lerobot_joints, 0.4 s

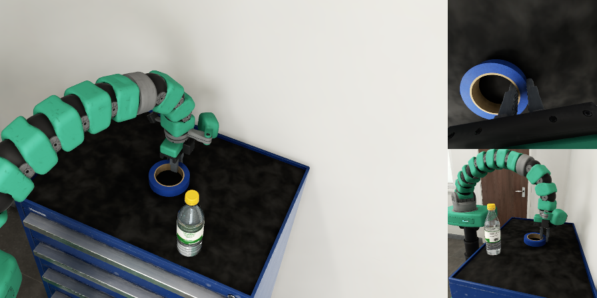R joints -56 20 -8 11 8 24 68, 299 627 985, 0 0 -100, 0 100 0, 16. Torso joints 405. Camera 730 -256 2141, -21 64 -74, 91 40 8
{"j1.pos": -55.8, "j2.pos": 20.3, "j3.pos": -8.2, "j4.pos": 11.3, "j5.pos": 8.2, "j6.pos": 24.4, "j7.pos": 67.7, "grip.pos": 15, "t1.pos": 405.0}

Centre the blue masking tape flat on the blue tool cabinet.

{"j1.pos": -55.8, "j2.pos": 20.5, "j3.pos": -8.3, "j4.pos": 11.4, "j5.pos": 8.3, "j6.pos": 24.0, "j7.pos": 67.9, "grip.pos": 0, "t1.pos": 405.0}
